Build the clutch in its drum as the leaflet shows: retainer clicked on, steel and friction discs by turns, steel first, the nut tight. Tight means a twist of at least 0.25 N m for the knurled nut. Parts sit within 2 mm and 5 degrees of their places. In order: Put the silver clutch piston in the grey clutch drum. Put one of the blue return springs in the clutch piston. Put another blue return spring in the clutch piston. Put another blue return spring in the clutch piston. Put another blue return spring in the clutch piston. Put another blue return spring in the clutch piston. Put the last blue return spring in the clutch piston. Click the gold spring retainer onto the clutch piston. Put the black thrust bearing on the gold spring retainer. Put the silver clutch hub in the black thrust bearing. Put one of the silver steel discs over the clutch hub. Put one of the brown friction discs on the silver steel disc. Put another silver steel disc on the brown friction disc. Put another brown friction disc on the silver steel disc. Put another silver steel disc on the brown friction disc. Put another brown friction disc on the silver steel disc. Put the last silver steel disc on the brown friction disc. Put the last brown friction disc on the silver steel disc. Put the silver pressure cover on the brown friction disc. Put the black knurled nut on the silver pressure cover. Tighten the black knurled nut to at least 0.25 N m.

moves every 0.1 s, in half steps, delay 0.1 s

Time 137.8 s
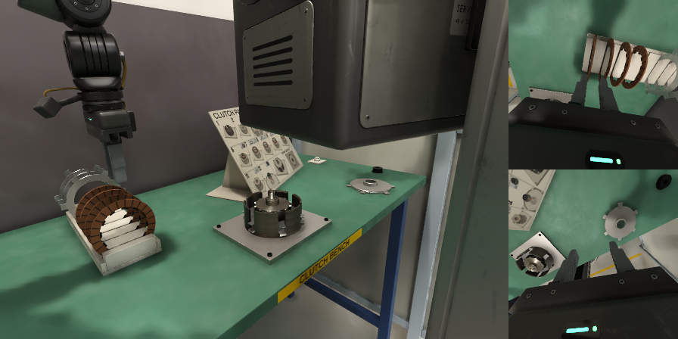C517 R563524448500600500590500543057e620433449 L432540367500600501432499573022e391447328

L503522497
L502510499
hold
hold
hold
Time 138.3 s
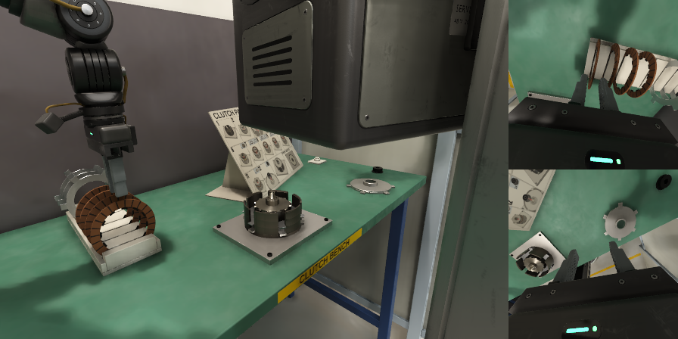C517 R563524448500600500590500543057e620433449 L432545365500600500431500573022e391451329

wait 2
L499516498
L497532495
L497536495500498500500
L499530498
L501518498
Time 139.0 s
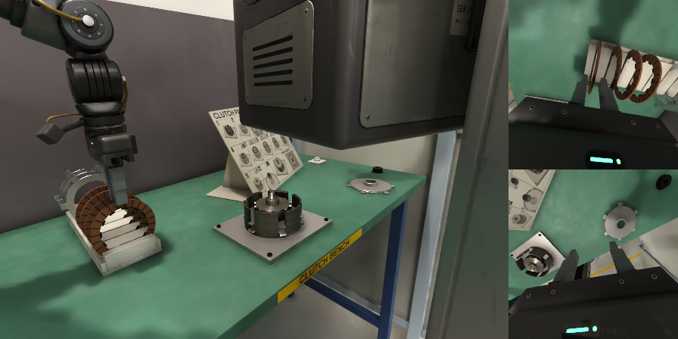C517 R563524448500600500590500543057e620433449 L432550365500600500431500573022e391455329

hold
hold
L500500500500500500478
hold
hold
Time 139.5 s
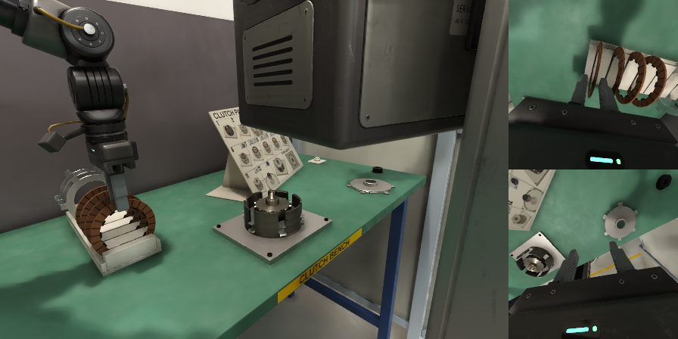C517 R563524448500600500590500543057e620433449 L432552365500600500431500572022e391456330

hold
L501496498
L501480498
L502460499
L502448499499500498500
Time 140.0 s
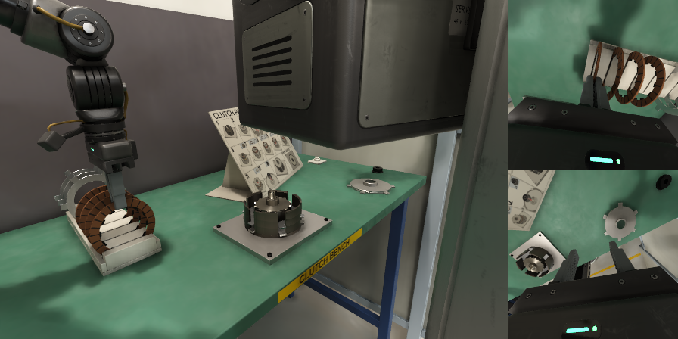C517 R563524448500600500590500543057e620433449 L432551365500600500431500572003e390455329

L504446499495500494500e503460488
L511458499488496484500
L520472504482492476500
L527486508479492471500
L533492514478492469500
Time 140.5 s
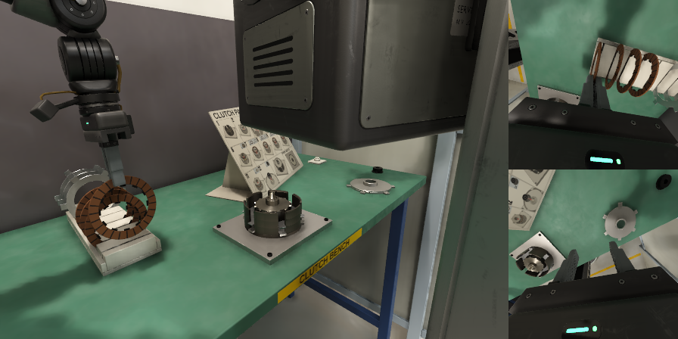C517 R563523447500600500590500543057e620433449 L434540364510599493430512570003e391448326

L543498517478492469500
L549500519478490469500
L555504518478490469500
L558506521478490469500
L560508522478492469500e513530548
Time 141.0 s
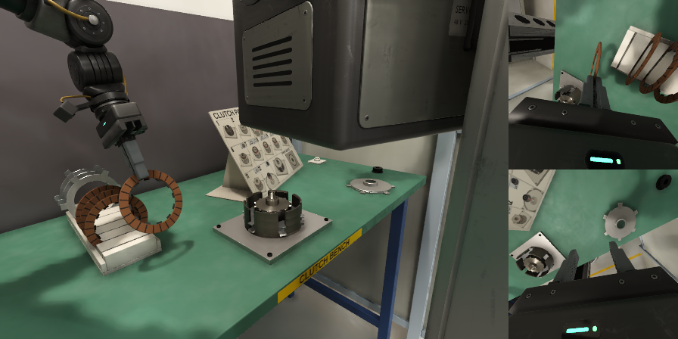C517 R563524448500600500590500543057e620433449 L445539369537590476432544559003e392452334

L562506522479492467500e517530547
L564506523479490467500
L565504526478490469500
L566502530478490469500
L567502534478490469500
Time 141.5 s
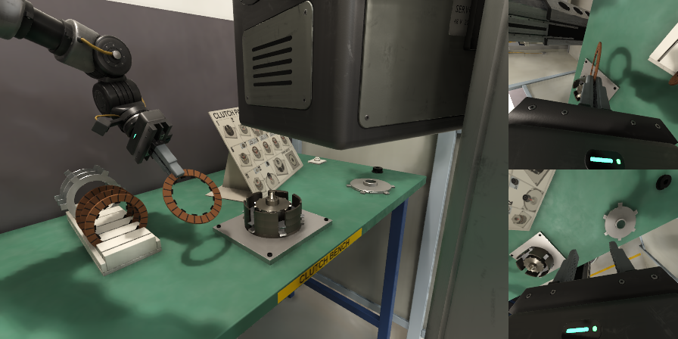C517 R563524448500600500590500543057e620433449 L461541375563569464445572542003e397461346

L572502540478490469500
L575504543478492469500
L581508549479492467500
L584512554479490467500
L584524556478490469500
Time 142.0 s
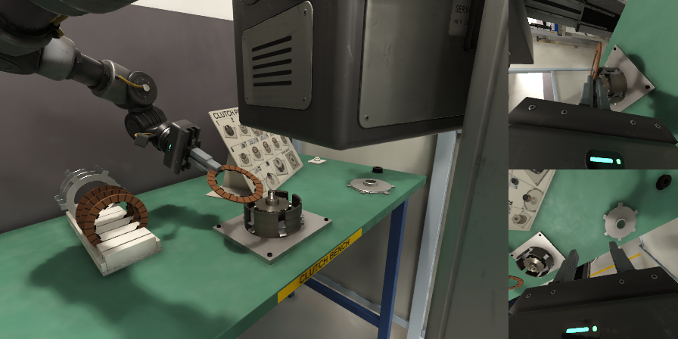C517 R563523448500600500590500543057e620433449 L480542385581541458466591522003e405477359

L577536552481490472500
L556544537487494481500
L529550521494496492500
L510544509499498498500
L502536501
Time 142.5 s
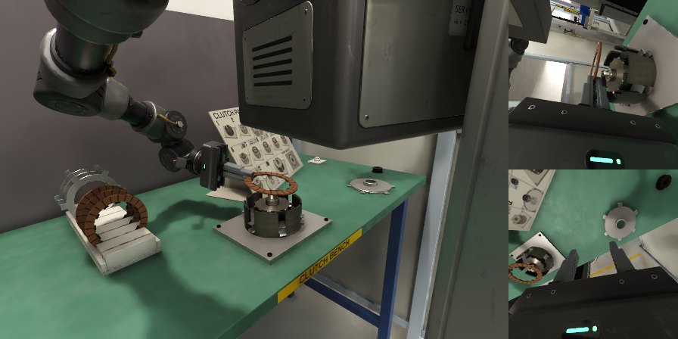C517 R563524448500600500590500543057e620433449 L496551396589518459484598507003e420494370

L500520500
L500510500
hold
L500502500
hold
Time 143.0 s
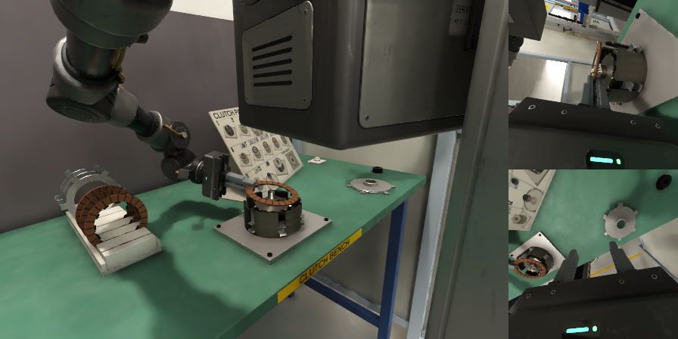C517 R563524448500600500590500543057e620433449 L496556397590517459484598507003e423497372

hold
hold
L500508500
L500516500
L501520498
L501518498500500500515
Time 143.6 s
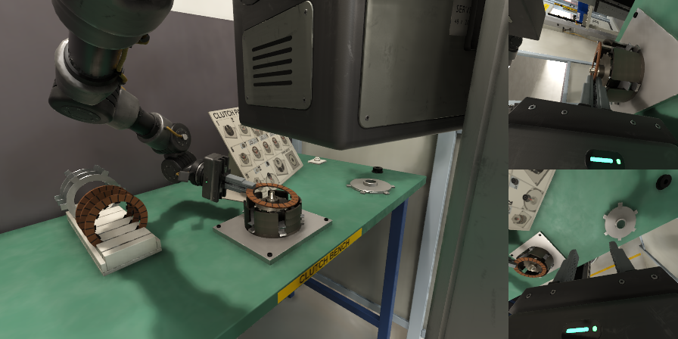C517 R563524448500600500590500543057e620433449 L496558397590518459484598507003e424498372

L501512498500500500505
L500504500
L491506503
L481506509
L473496513
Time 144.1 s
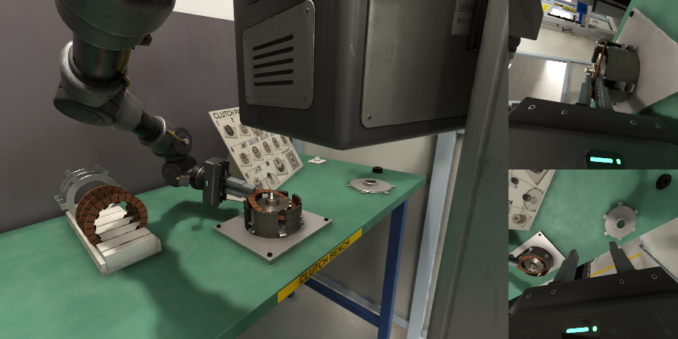C517 R563523447500600500590500543057e620433449 L496560396590517459484598507006e425499373

L471494512
L474496511
L481496509
hold
hold
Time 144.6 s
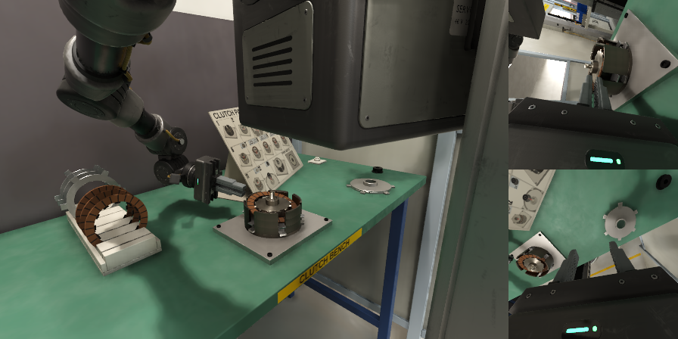C517 R563523448500600500590500543057e620433449 L490559399590517459484598507006e426496375

hold
hold
L504500499502500507494
L510500501506500514500
L516498503512500524500
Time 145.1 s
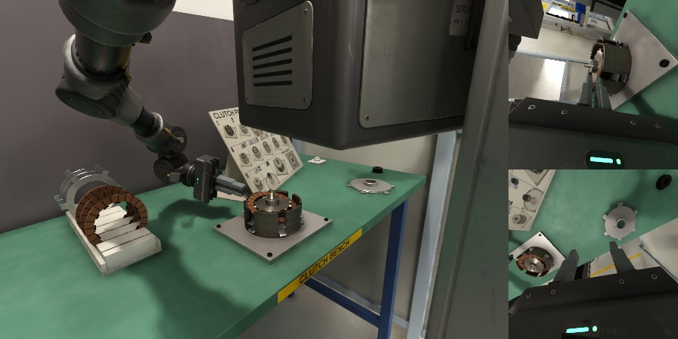C517 R563524448500600500590500543057e620433449 L490559400589521460481598508006e426495375

L518496503514500531500e469466487
L517496505516500536500e472462490
L517496505516500536500
L517498505516500536500
L518498503516500536500
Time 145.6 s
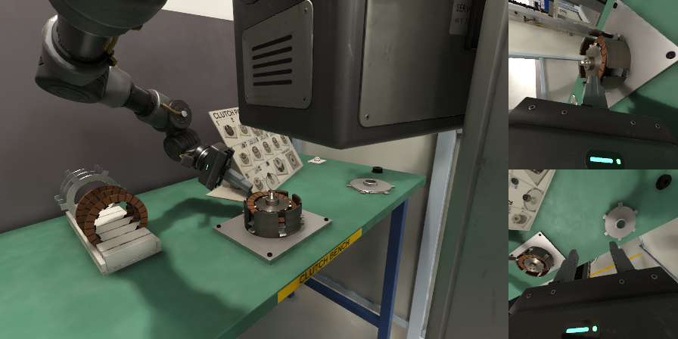C517 R563523448500600500590500543057e620433449 L495559400579550464455587520000e420488373

L516500501514500529500
L515504498508500521500
L512512495505500512500
L510516493
L506518493
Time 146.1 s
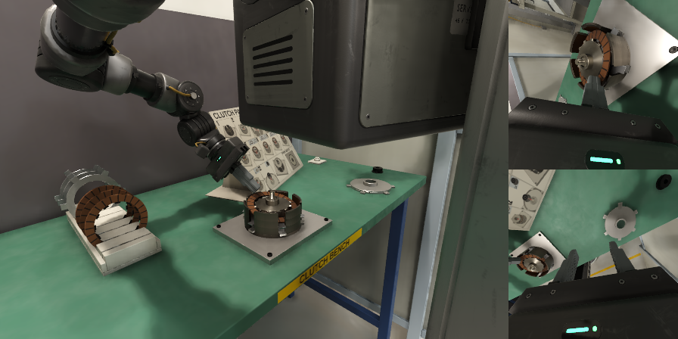C517 R563524448500600500590500543057e620433449 L498560400567567469439574527000e419483374

L502514499
L498510501
L495506503
L493492504
L490480507500500500500
